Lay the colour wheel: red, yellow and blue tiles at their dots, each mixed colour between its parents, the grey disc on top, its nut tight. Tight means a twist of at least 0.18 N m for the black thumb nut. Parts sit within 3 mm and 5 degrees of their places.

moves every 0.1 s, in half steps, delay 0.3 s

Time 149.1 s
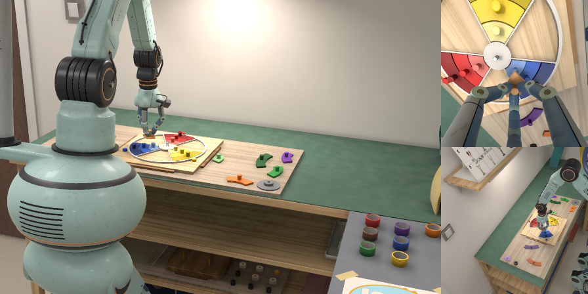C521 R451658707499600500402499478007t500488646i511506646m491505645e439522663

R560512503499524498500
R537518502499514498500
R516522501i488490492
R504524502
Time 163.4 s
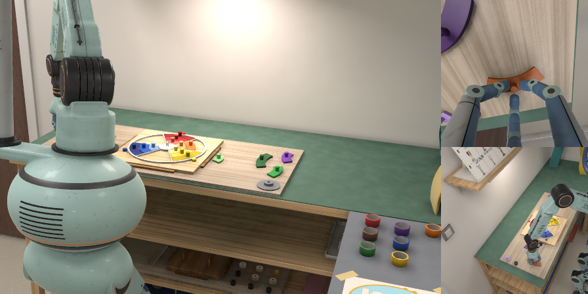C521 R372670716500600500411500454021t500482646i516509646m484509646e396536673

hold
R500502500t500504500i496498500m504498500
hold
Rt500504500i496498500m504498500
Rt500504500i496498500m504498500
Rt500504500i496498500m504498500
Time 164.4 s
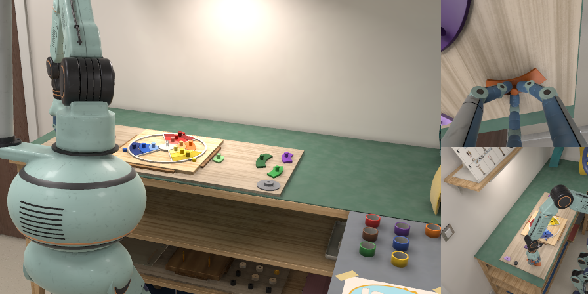C521 R372671716500600500411500454011t500486647i511506647m488507647e396536673

R529454498500518500500t500512494m514492491
R553458497500534500500i487493492
R578468496500550500500m513492492
R599482498500564500500
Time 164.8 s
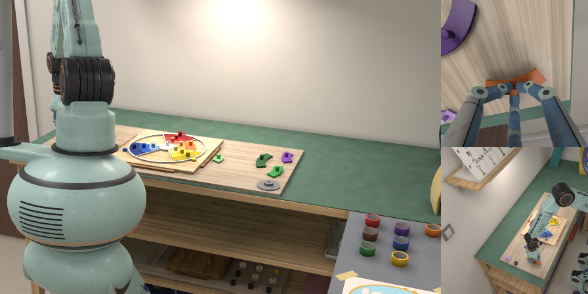C521 R374664716500600500409500458007t500488646i509505646m490506646e399530670

R610494497498572501500
R613500497498574501500
R615498496499576498500
R613500497499576498500
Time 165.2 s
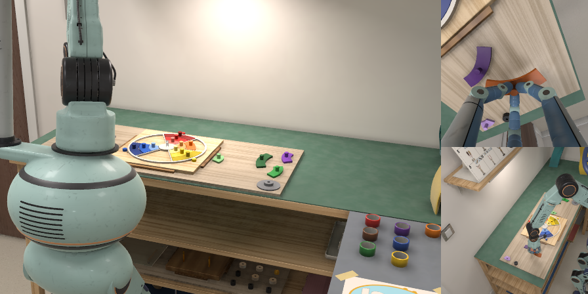C521 R396658715499600500400499505007t500488646i509506646m490506646e411525667

R615502496499576498500
R615502496499576498500
R615500496500574497500
R615500496500574497500
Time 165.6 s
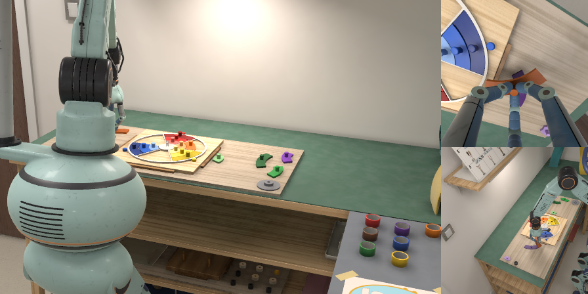C521 R418658714499600500416499554007t500488646i509506646m490506646e424523666

R610500497500574500500
R616500497500576500500
R615500496499574498500
R616500497499576498500
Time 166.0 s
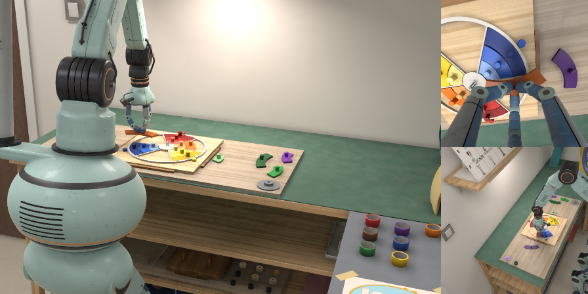C521 R447659712499600500466499594007t500488646i509506646m490506646e437524665

R612500498499574498500
R602502496499566498500
R585506496500554497500
R563512497500542497500
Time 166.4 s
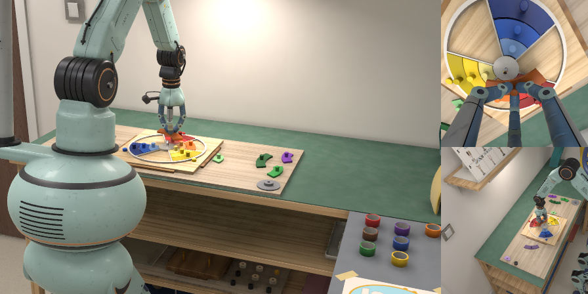C521 R469659712499600500517500599007t500488646i509506646m490506646e449527664

R536518498502524499500
R516522498502510499500
R506522501i488492492m513491492
R500518500
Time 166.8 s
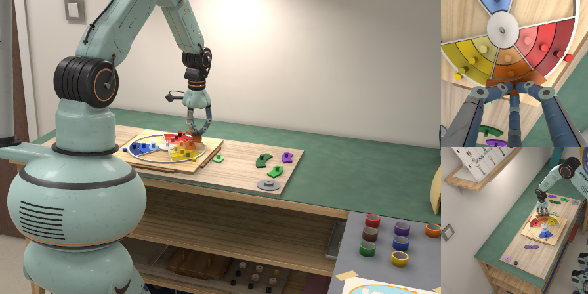C521 R486660710499600500552500586007t500488646i509506646m490506646e457531664

R498512501500500500500
R498506501
hold
hold
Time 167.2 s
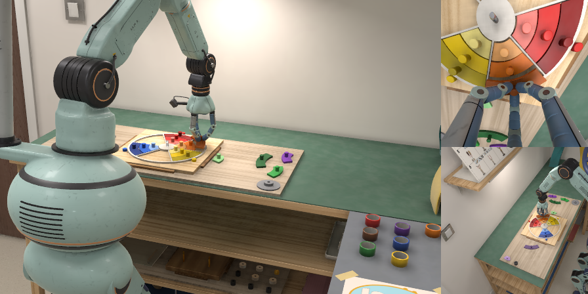C521 R487665710500600500554500584007t500488646i509505646m490506646e458534665

R500504500
R498510501
R498512501
R500512500
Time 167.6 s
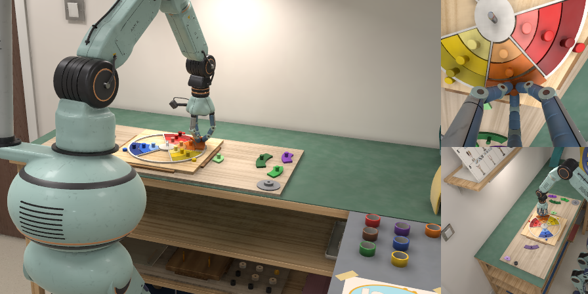C521 R487666711500600500554500584007t500488646i509505646m490506646e458534666

R500510500
R500506500
hold
hold
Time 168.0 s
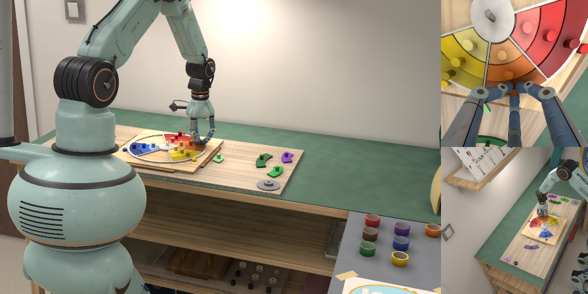C521 R487668711500600500554500584007t500488646i509505646m490506646e458536667

R500504500t500505498i494496497m506495497
Rt500499500i499500500m501500500
Rt500498500i502501500m498501500
Rt500496500i504502500m496502500
hold
R499502498
R499488498t500497501m498502501
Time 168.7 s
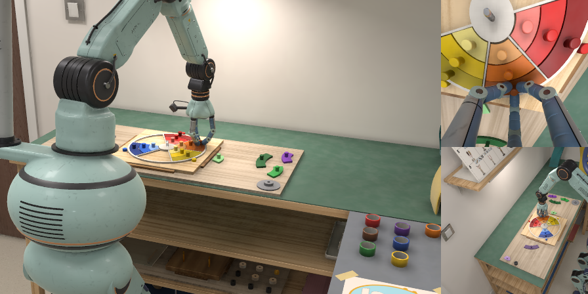C521 R487668711500600500554500584011t500486645i511506646m488507645e458536667

R500470497i502501501
R509456488500504500500i502501500
R519456476500508500500t500499500i502501500m499500500
R535476453500514500500
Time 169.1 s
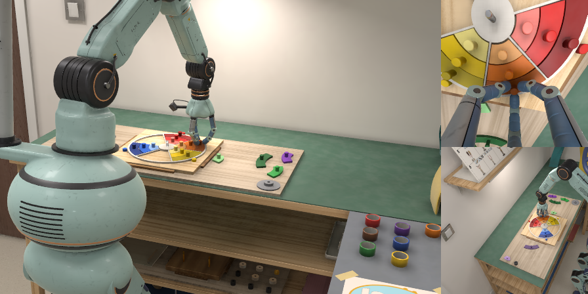C521 R487665711500600500554500584017t500483646i514508646m486509646e458534666

R549498435498520501500i501501501
R557508427498522501500t500499501m499500501
R557512427500522500500
R543516445499516498500
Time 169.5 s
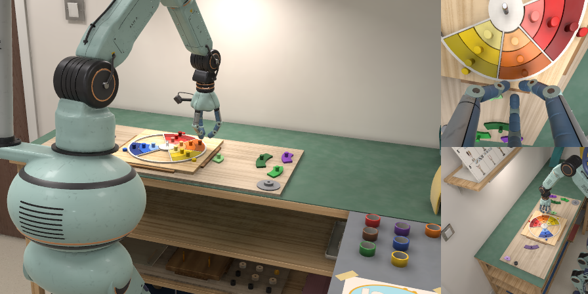C521 R494660701500600500562500578019t500482646i515509646m485509646e460529659

R524518469499510498500
R510516487
R502510496
hold
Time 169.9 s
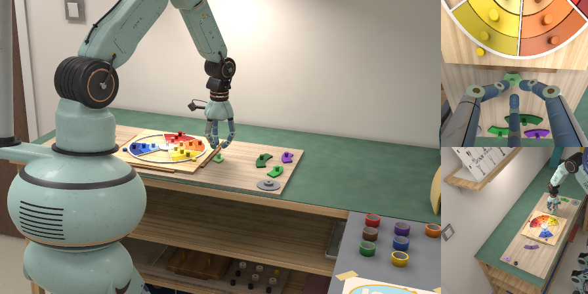C521 R503663688500600500572500569021t500482647i516509647m484509647e467529655

R500500500
hold
hold
R498510501
R498520501
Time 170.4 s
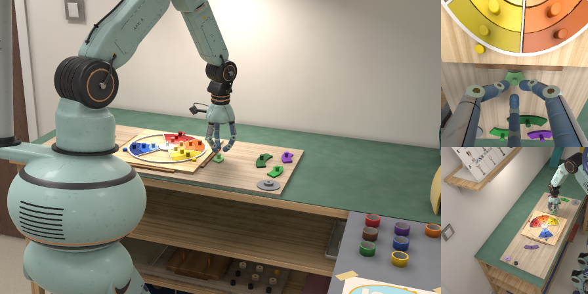C521 R503664688500600500572500569021t500482647i516509647m484509647e467530655

R498524501
R498524501
R498518501
R500512500
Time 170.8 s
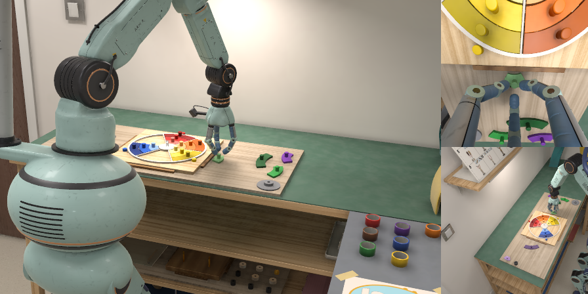C521 R503668688500600500572500569021t500482647i516509647m484509647e468532657

R499508498
hold
R500500500
hold
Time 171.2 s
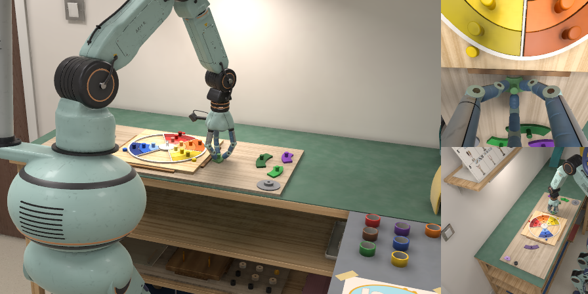C521 R503671688500600500572500569021t500482647i516509647m484509647e469534658

Rt500506500i495497500m505497500
hold
R500502500t500506500i495497500m505497500
Rt500502499i495497499m501500499
Rt500505497i494497496m507496496
Rt500509495i489494493m513493493
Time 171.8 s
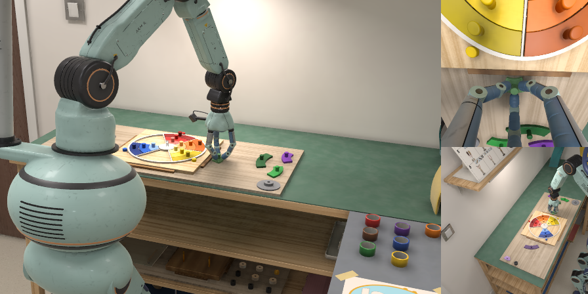C521 R503671688500600500572500569013t500486647i512507647m487507648e469534658

R499500498t500511494i487493492m516491491
R499488498t500511494i487492492m517490490
R498474501500502500500t500509496i489492494m511494494
R493462500500508500500t500507497i491493495m508495496
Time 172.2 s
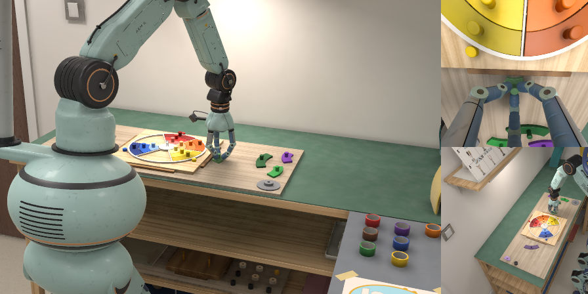C521 R503670688500600500572500569008t500488646i510507646m490506646e469534658

R484454502500516500500
R467458503500532500500
R451468505498548501500t500508496
R442482506498558501500t500509496m509495495
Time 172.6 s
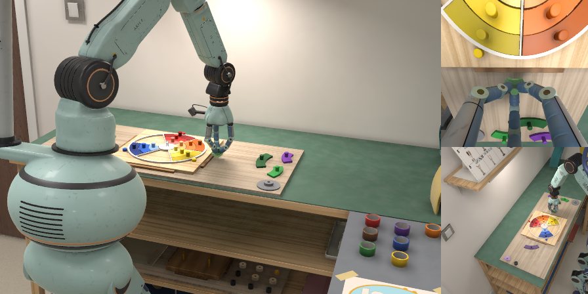C521 R501663688500600500576500564008t500488646i510506646m490506646e466528655

R433494508500566500500t500510495i489492493m511494494
R430498508500570500500t500511494i488491492m512493492
R428498507501572502500t500512494i487490492
R428500507501572502500
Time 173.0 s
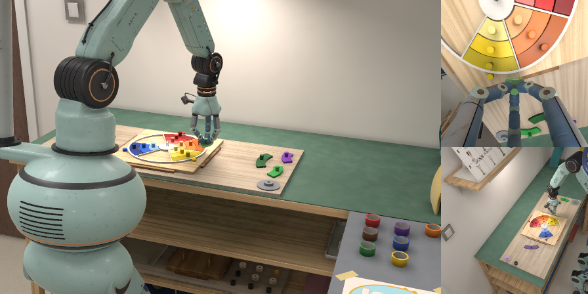C521 R487658690500600500598500520008t500488646i510506646m490506646e458523654

R429502506500570500500
R432500506500570500500
R432500506501568502500
R436502505500562503500
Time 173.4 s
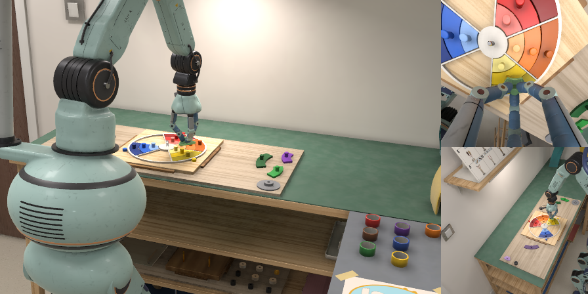C521 R473658692501600500596499473007t500488646i510506646m490506646e450520656

R445506504500554503500
R461512502500540500500
R477516503500524500500
R488522501501510502500t500509495i490491493m509494494
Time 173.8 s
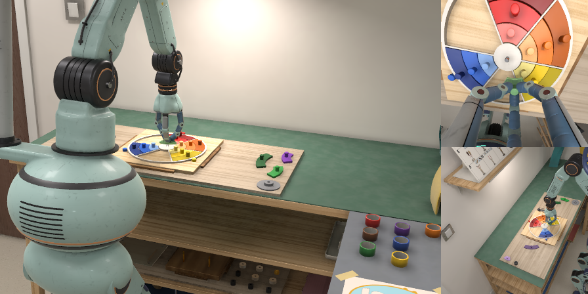C521 R459659693500600500574500432007t500488646i510506646m490506646e443519657

R496524501t500508496i492492495m507495496
R500518500500500500500
R500512500
R500506500
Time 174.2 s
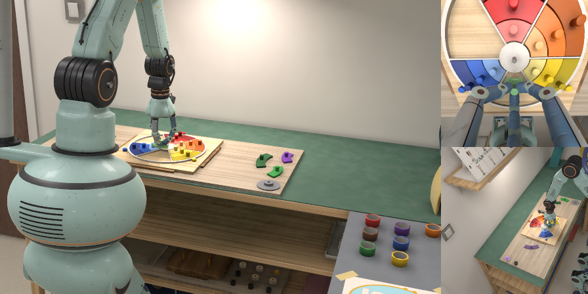C521 R455663693500600500565501424007t500488646i510506646m490505646e443521660

hold
hold
R502504499500494500500
R503508500500490500500
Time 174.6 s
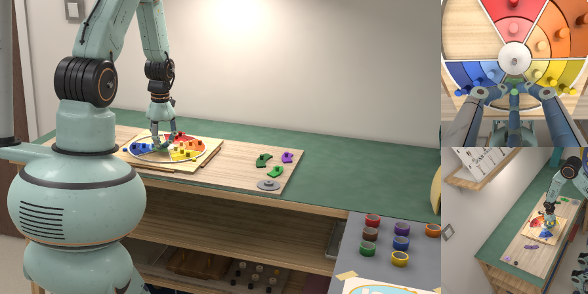C521 R455665693500600500565500424007t500488646i510506646m490505646e443522662

R503512500
R500512500
R500510503
R502506506
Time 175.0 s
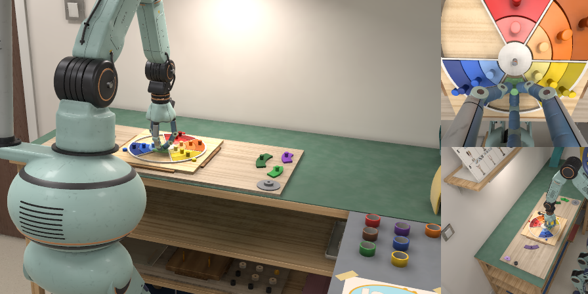C521 R456667693500600500569500427007t500488646i510506646m490505646e444524663

R502504503
Ri492491494
R500502500t500510495i490490493m509494495
Rt500511495i489489492m511493494
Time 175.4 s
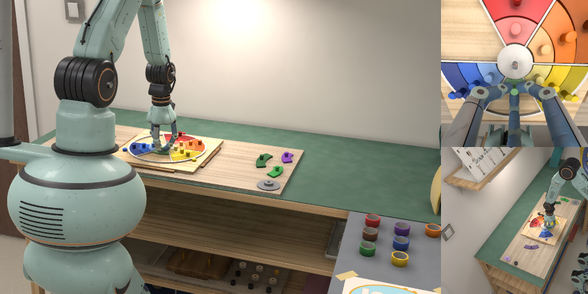C521 R456668694500600500569500427007t500488646i510506646m490505646e444525664

Rt500509496i491491494m509495495
Rt500503498i497497498m503498498
R500504500t500499500i501501500m499501500
Rt500496500i503502500m497502500
Rt500495500i504502500m496502500
hold
R500500500
R500486500t500497501i503501501m497502501
R502468499500498500500t500499501
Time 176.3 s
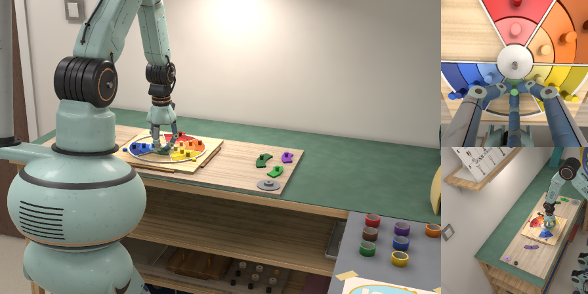C521 R456668694500600500569500427014t500485645i513507645m487507645e444525664

R512456496500494500500
R528456491500488500500
R555474483500476500500t500499500i501501500
R582492478500464500500
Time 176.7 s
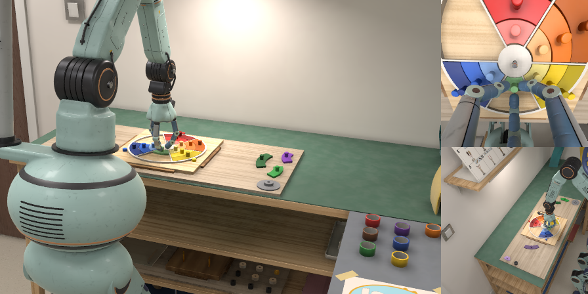C521 R457664694500600500570500428019t500482646i515508646m485508646e443521660

R602500473497456500500
R615500466499450498500
R621500464500448500500
R619500465500448500500
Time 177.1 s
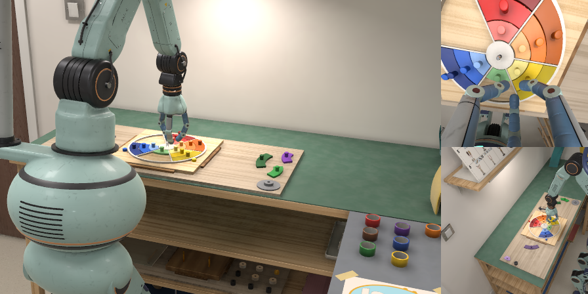C521 R471659690500600501583501445020t500482646i516509646m485509646e451519655

R622500465499446498500
R622500465500446497500
R619502465500446497500
R619504465499446498500
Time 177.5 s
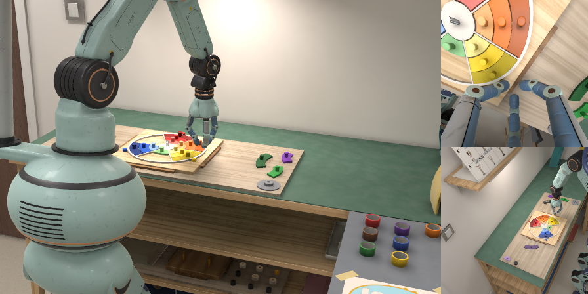C521 R500659681499600500599501486020t500481646i516509646m485509646e464523650

R621504464499446498500
R617504466499448498500
R609510468500452497500
R592516473502460499500
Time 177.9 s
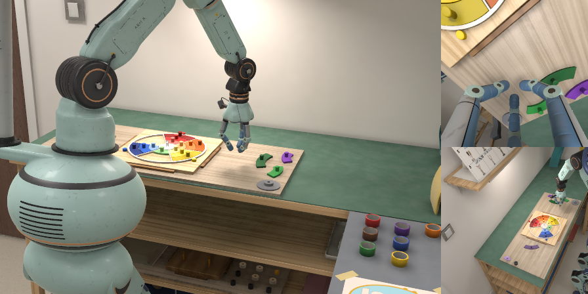C521 R527659672499600500596501526020t500481646i516509646m485509646e478530645

R564518482500472500500
R537518489499484498500
R515514496500492497500
R503508498
